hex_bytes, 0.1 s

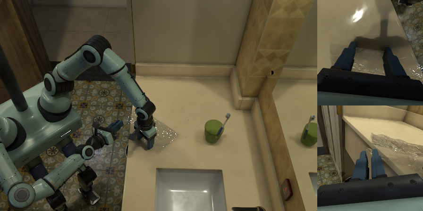R -179 1168 864, 59 14 80, 77 -39 -50, 12. L -52 1164 758, -3 100 -3, -69 0 72, 60. Camera 1961, 1 77 64, 100 -1 0

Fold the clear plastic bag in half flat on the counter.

8028057F9800800800DF68008008008008008005C2
